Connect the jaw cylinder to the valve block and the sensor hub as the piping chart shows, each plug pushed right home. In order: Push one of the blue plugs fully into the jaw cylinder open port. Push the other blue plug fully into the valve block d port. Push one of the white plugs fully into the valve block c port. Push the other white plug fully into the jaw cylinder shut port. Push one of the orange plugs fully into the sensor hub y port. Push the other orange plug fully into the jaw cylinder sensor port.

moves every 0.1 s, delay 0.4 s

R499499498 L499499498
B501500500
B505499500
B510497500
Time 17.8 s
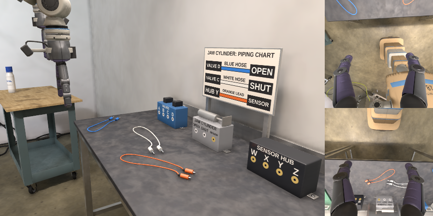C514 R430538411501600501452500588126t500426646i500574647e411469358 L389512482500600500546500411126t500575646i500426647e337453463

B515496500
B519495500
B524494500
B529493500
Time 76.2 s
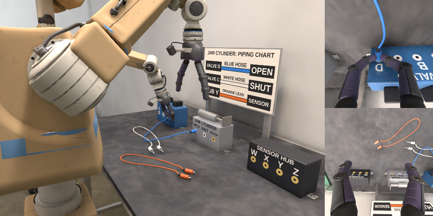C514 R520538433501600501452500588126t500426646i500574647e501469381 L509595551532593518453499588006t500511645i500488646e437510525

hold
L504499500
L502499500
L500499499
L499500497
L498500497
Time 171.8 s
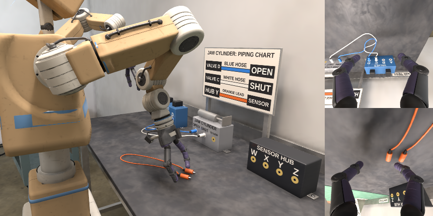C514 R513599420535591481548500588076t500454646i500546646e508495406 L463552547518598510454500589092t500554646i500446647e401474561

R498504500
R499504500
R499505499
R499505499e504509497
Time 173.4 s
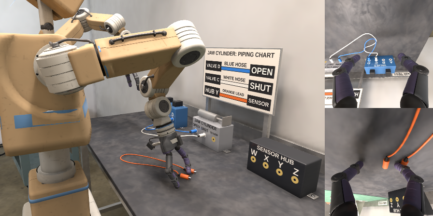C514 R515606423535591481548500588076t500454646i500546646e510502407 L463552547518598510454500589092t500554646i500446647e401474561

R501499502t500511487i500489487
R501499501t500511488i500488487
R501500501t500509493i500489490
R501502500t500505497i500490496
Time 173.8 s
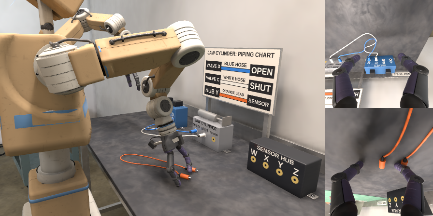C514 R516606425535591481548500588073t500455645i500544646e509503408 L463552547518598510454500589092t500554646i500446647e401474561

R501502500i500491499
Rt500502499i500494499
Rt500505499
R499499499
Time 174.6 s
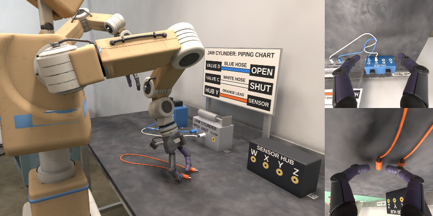C514 R517607426535591481548500588032t500473630i500522631e509504408 L463552547518598510454500589092t500554646i500446647e401474561

Rt500500501i500502501
R500499499t500501501i500501501
R500500499t500503499i500496499
R500502498t500501500i500499500
R500503498t500504498i500495498
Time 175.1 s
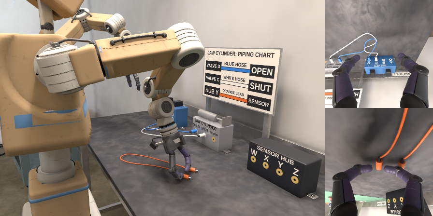C514 R517607426535591481548500588025t500477629i500519629e509504408 L463552547518598510454500589092t500554646i500446647e401474561

R499503499t500500501i500500501
R499502499t500503499i500496499
R498502499t500500501i500502501
R499501499
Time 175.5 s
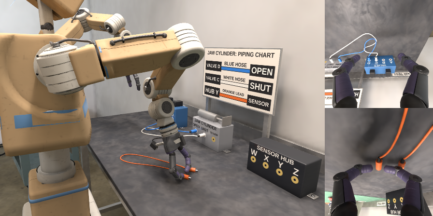C514 R518607426535591481548500588022t500479630i500518630e509504408 L463552547518598510454500589092t500554646i500446647e401474561

R499501499
hold
R499500499
R499500499
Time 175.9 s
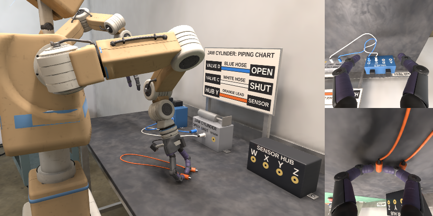C514 R518609426535591481548500588018t500481629i500516630e510505408 L463552547518598510454500589092t500554646i500446647e401474561

hold
R500500499
hold
R500501500
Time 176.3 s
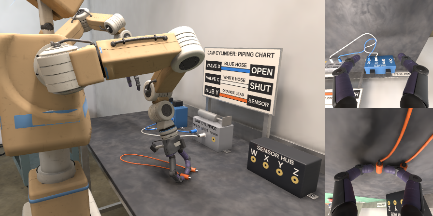C514 R518610426535591481548500588021t500481630i500518630e510506408 L463552547518598510454500589092t500554646i500446647e401474561

R499499499
Rt500500501
hold
hold
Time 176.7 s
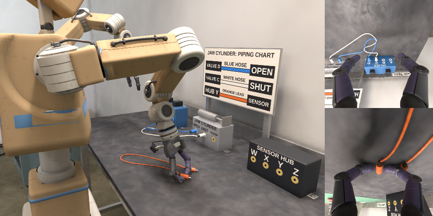C514 R518610426535591481548500588021t500481630i500518630e510506408 L463552547518598510454500589092t500554646i500446647e401474561

hold
hold
R500499500
hold
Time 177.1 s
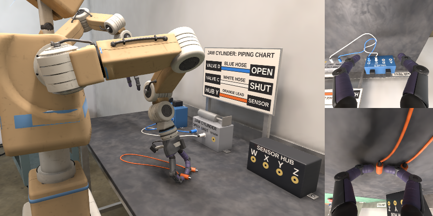C514 R517610426535591481548500588021t500481630i500518630e510506408 L463552547518598510454500589092t500554646i500446647e401474561

hold
R499500499
Rt500505500i500496500
hold
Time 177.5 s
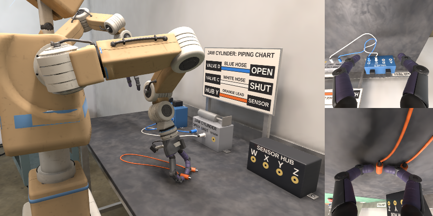C514 R518610426535591481548500588021t500481630i500518630e510506408 L463552547518598510454500589092t500554646i500446647e401474561

Ri500495500
Rt500503500i500496500
Rt500498500i500499500
Rt500500499i500497498
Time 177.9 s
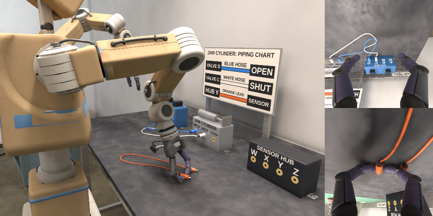C514 R518610426535591481548500588017t500484630i500517630e510506408 L463552547518598510454500589092t500554646i500446647e401474561

Rt500502498i500494497
Rt500504498i500494497
Rt500503499i500496499
R499500499t500502500i500498500
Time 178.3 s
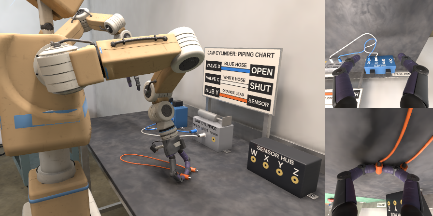C514 R518610426535591481548500588013t500485630i500514630e510506409 L463552547518598510454500589092t500554646i500446647e401474561

hold
hold
Ri500497499
Rt500503499i500496498
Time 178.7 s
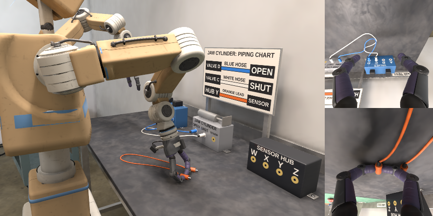C514 R518610426535591481548500588011t500486629i500513630e510506409 L463552547518598510454500589092t500554646i500446647e401474561

Ri500495498
Rt500504499i500494498
Ri500493497
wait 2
R500498499t500506498i500491496
R499497499t500510495i500484491
R499494499t500512493i500482489
R499492499t500508495i500487493
R500490499t500506497i500491495
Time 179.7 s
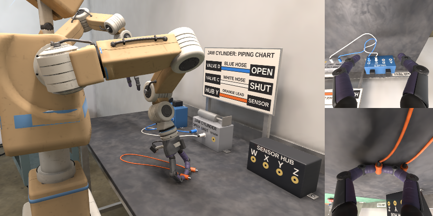C514 R517610426535591481548500588010t500486629i500513630e510506409 L463552547518598510454500589092t500554646i500446647e401474561

R500490498
R500489499
R499488499
R499488500
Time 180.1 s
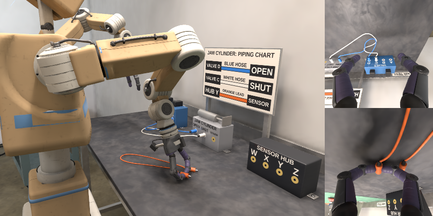C514 R517608426536591481548500588009t500487629i500512630e510505408 L463552547518598510454500589092t500554646i500446647e401474561

R499490499
R499493499
hold
hold
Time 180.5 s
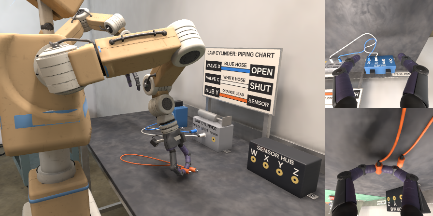C514 R518604426536591481548500588009t500487630i500513630e509502407 L463552547518598510454500589092t500554646i500446647e401474561

hold
R505496495500497500500
R511493491500492500500
R518490486500488500500
R524489483500485500500
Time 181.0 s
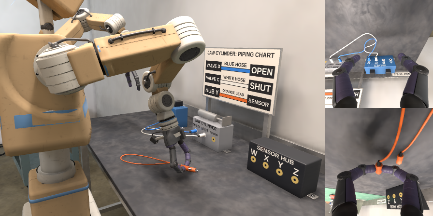C514 R518602426536591481548500588009t500487630i500513630e509500406 L463552547518598510454500589092t500554646i500446647e401474561

R526489483500484500500t500507496i500489494e507497455
R527490483501483500500
R528492483500483500500e504509449
R528494485500483499500t500508495i500487493
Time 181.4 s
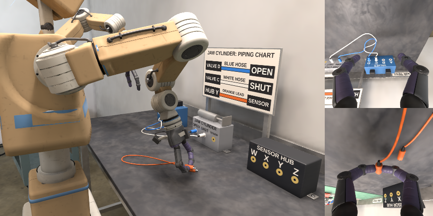C514 R522600423537592484539500592009t500487630i500513630e511498400 L463552547518598510454500589092t500554646i500446647e401474561

R529496486500482499500t500506496i500489494e499516455
R529496488500483500500t500508495i500487493
R529497489500483500500t500509494i500485491e496517465
R530496490500483499500t500511493i500483489
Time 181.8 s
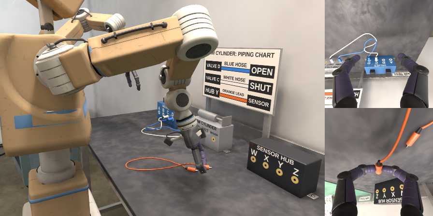C514 R533596417539592494517500599009t500487629i500512630e512498381 L463552547518598510454500589092t500554646i500446647e401474561

R531498490500483499500t500509495i500485492
R533500491500484499500t500510494i500483490
R535503493501485500500t500512493i500481488
R537505494501486500500t500513491i500479486
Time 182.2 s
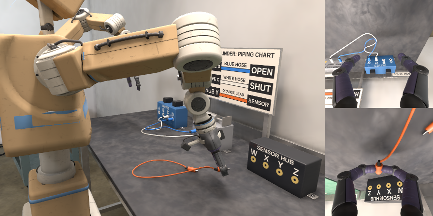C514 R545595412539592503492500600009t500487629i500512630e511503364 L463552547518598510454500589092t500554646i500446647e401474561

R537506497500486499500
R536506500500487499500t500514491i500478486e507514516
R532505505500489499500
R526504508500492499500
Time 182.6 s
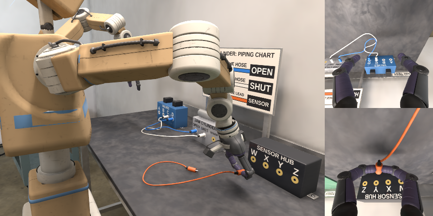C514 R559596409537592512470500595008t500487629i500512630e510507357 L463552547518598510454500589092t500554646i500446647e401474561

R519502510
R513500509
R506499506t500511494i500483490
Rt500507497i500488494
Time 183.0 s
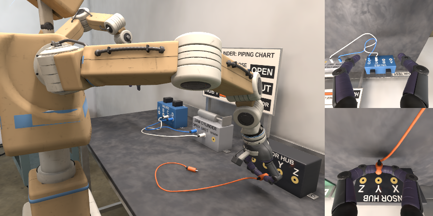C514 R575599408535592519454499589008t500487629i500512630e512511362 L464552547518598510454500589092t500554646i500446647e401473561

Rt500506497i500490495
hold
hold
hold
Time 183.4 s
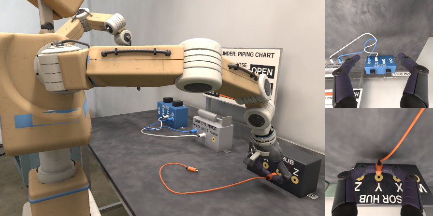C514 R581600411534592520451500587008t500487629i500512630e514513370 L463552547518598510454500589092t500554646i500446647e401473561

R499498500500499500500
R499497500499499501500
R500496501499500502500
R502496502498500503500
R503496503498499503500
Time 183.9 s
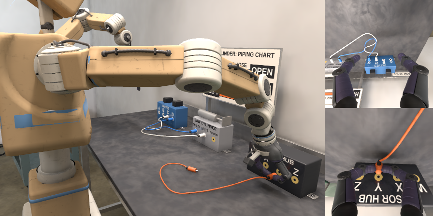C514 R581600412535592520451500587009t500487630i500512630e514513370 L463552547518598510454500589092t500554646i500446647e401473561

R502497503498499502500
R500498501499500501500
hold
R499498499
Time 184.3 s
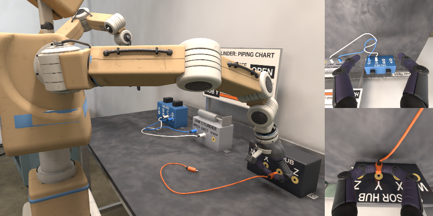C514 R582600412531593518450500587009t500487630i500512630e514513373 L463552547518598510454500589092t500554646i500446647e401473561

hold
R498498500
hold
hold
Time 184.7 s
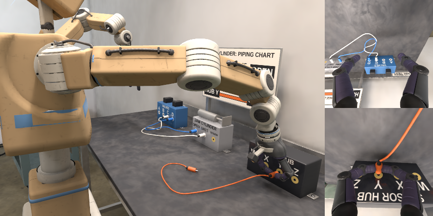C514 R583599413530594517450500586009t500487630i500512630e515514377 L463552547518598510454500589092t500554646i500446647e401473561

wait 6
R498497500
R498497501
R499498501
R499498501
R499498501
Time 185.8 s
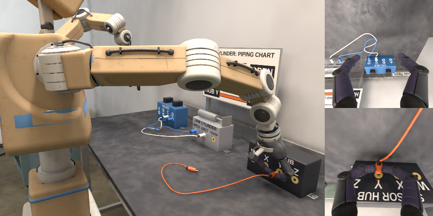C514 R583599413530594517450500586009t500487630i500512630e515513377 L463552547518598510454500589092t500554646i500446647e401473561

R500498501
hold
R500498501
R500498501
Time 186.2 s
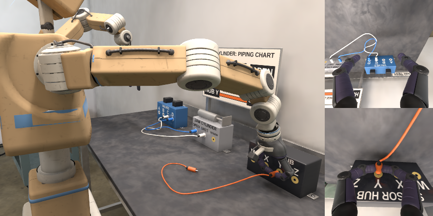C514 R583599413530594517450500586009t500487630i500512630e515514378 L463552547518598510454500589092t500554646i500446647e401473561

Rt500508496i500488494
R500498501t500509495i500486492
R501498501t500511494i500484490
R498498500t500512493i500482489
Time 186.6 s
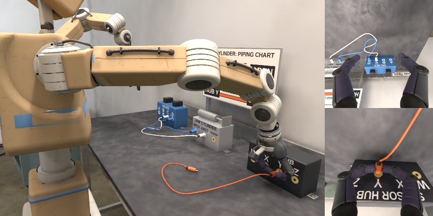C514 R584599413530594517450500586009t500487630i500512630e515514379 L463552547518598510454500589092t500554646i500446647e401473561

Ri500481488
Rt500512492
hold
hold
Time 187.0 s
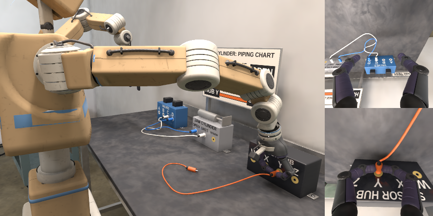C514 R584599413530594517450500586008t500487630i500512630e515514380 L463552547518598510454500589092t500554646i500446647e401473561

hold
Rt500510494i500484490
Rt500506496i500489494
R499499500
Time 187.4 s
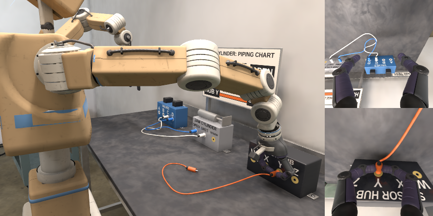C514 R584599413530594517450500586008t500487630i500512630e515514379 L463552547518598510454500589092t500554646i500446647e401473561

R500499500
R501498501
R502498502t500508496i500487493
R503498502t500510495i500485491
R503498502t500511494i500483490
Rt500512493i500481488
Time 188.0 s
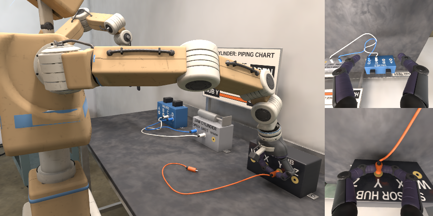C514 R584599413530594517450500586009t500487629i500512630e515514380 L463552547518598510454500589092t500554646i500446647e401473561

R503497503t500513492i500479486
Rt500514491i500478485
R503497503
hold
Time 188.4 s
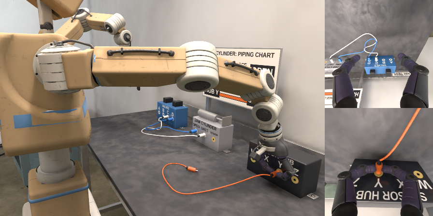C514 R585599414530594517450500586008t500487629i500512630e515515382 L463552547518598510454500589092t500554646i500446647e401473561

R502497502
R502497502
R502498503
R502498503
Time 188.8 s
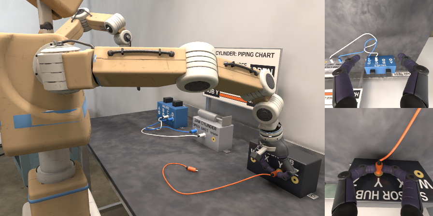C514 R585599414530594517450500586008t500488629i500512630e515515383 L463552547518598510454500589092t500554646i500446647e401473561

hold
R503497503
hold
R504497504
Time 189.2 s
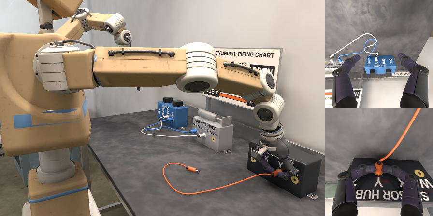C514 R586599414530594517450500586008t500488629i500512630e515516384 L463552547518598510454500589092t500554646i500446647e401473561

R499498500
hold
hold
R499498501
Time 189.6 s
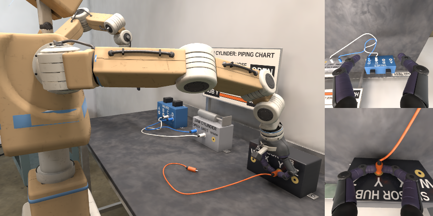C514 R586599414529594517450500586008t500488629i500512630e515516385 L463552547518598510454500589092t500554646i500446647e401473561

hold
hold
R498497501
hold
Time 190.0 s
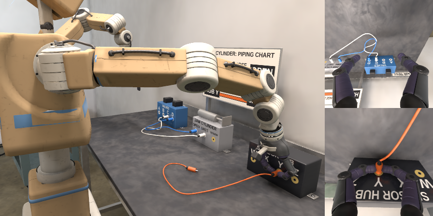C514 R586599414530594517450500586008t500488629i500512630e515516383 L464552547518598510454500589092t500554646i500446647e401473561

R497498500
hold
Rt500513492i500480487
Rt500509495i500485492
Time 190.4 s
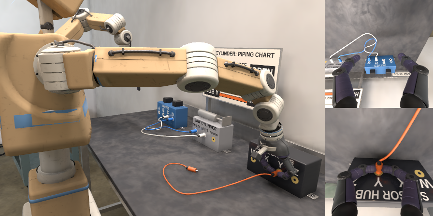C514 R586599414530594517450500586008t500488629i500512630e515515383 L464552547518598510454500589092t500554646i500446647e401473561

Rt500506497i500489495
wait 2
Rt500507496
hold
Rt500508495i500487493
Rt500511493i500484490
R497498500t500512492i500482488
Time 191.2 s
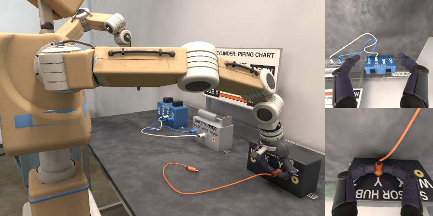C514 R586599414530594517450500586009t500487630i500512630e515515382 L463552547518598510454500589092t500554646i500446647e401473561

R496498500t500509495i500487492
Rt500507496i500488494
Rt500509495i500486492
Rt500511493i500484490
Rt500512492i500482489
Rt500514491i500480487
Rt500515490i500478485
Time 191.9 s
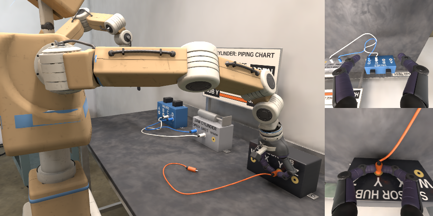C514 R586599414530594517450500586008t500487630i500512630e515515382 L464552547518598510454500589092t500554646i500446647e401473561

hold
hold
R497498500
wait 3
Rt500509494i500486492
Rt500502499i500497499
Rt500498500i500501500
Rt500496500i500504500
Rt500492501i500508500
Rt500492501i500509500
Rt500495500i500506500
Rt500499499
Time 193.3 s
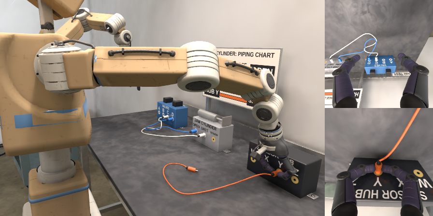C514 R585599414530594517450500586012t500485630i500513631e515515382 L463552547518598510454500589092t500554646i500446647e400473561

Rt500501499
hold
R498497499t500501500
R496494498
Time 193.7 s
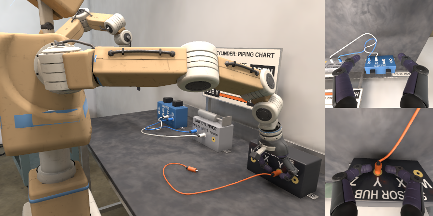C514 R585599414530594517450500586027t500478630i500521631e515515382 L463552547518598510454500589092t500554646i500446647e401473561

R493490496
R491486496
R490484495
R490482496
R491484496
R493488497
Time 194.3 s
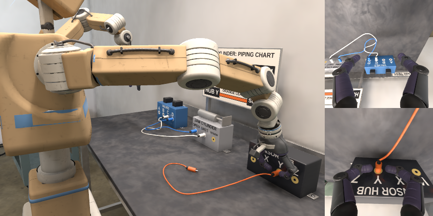C514 R584597413530594517450500586026t500478630i500521631e515513379 L463552547518598510454500589092t500554646i500446647e401473561

R496492498
R497496499
hold
hold
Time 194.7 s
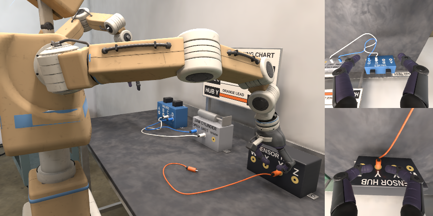C514 R581591412530594517450500586026t500478630i500521631e514509373 L463552547518598510454500589092t500554646i500446647e401473561

R491498503500504500500
R482497507500508499500
R473496511500512499500
R468495513500514499500
R466496515500516499500
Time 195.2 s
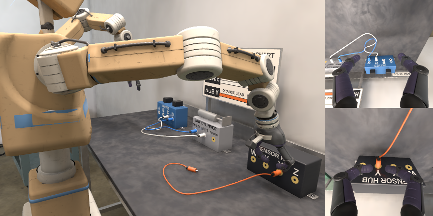C514 R581590412530594517450500586026t500478630i500521631e514508372 L463552547518598510454500589092t500554646i500446647e401473561

R466497514500516499500t500499500
R466498515500516500500
R467499515500516500500e502496518
R467499516500517500500
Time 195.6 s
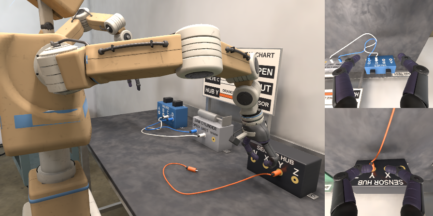C514 R572589415534593513463501593026t500478630i500521631e513506369 L463552547518598510454500589092t500554646i500446647e401473561

R467498515500517499500i500501500e502493526
R467498515500516499500e500488530
R468500515500516500500e498484535
R468504515500516500500e496486540
